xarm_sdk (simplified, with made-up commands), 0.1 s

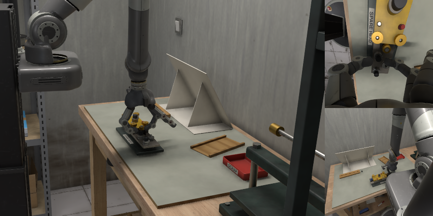R 390 36 84, 6 1 -100, 98 19 6, 27, tips 0 -27 158, 30 125 157, 0 24 160, -30 125 157. Base. Camera 54 -1498 707, 25 91 -32, 97 -25 3
arm.set_servo_cartesian([390.0, 35.9, 83.7, 176.6, -0.1, 101.2])
arm.set_gripper_position(151)
arm.move_thumb(0.0, -26.5, 157.8)
arm.move_index(30.3, 124.6, 157.1)
arm.move_middle(0.0, 23.9, 159.7)
arm.move_ring(-30.3, 125.2, 156.6)
base.move(0.0, 0.0, 0.0)

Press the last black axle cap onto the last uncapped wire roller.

arm.set_servo_cartesian([390.0, 35.9, 95.6, 176.7, -0.1, 101.2])
arm.set_gripper_position(152)
arm.move_thumb(0.0, -26.4, 157.9)
arm.move_index(30.3, 124.9, 157.4)
arm.move_middle(0.0, 24.3, 159.6)
arm.move_ring(-30.3, 124.5, 157.4)
base.move(0.0, 0.1, 0.0)
